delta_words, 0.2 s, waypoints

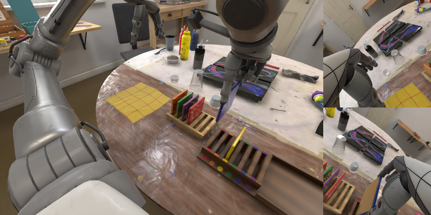R 181 211 318, 0 100 1, 71 -1 70, 59, tips 10 0 134, 16 102 137, 7 48 68, -11 47 60. L -46 151 551, 0 100 0, -74 0 -67, 104, tips 9 10 133, 25 -112 135, 7 -113 135, -11 -113 131. Base. Head 48 40. Camera 414, 0 65 76, 100 0 0

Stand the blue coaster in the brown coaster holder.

R right 14 up 1 near 19 tipaway 0 close 15t499517500i500486502m500500501r500499500 L right 0
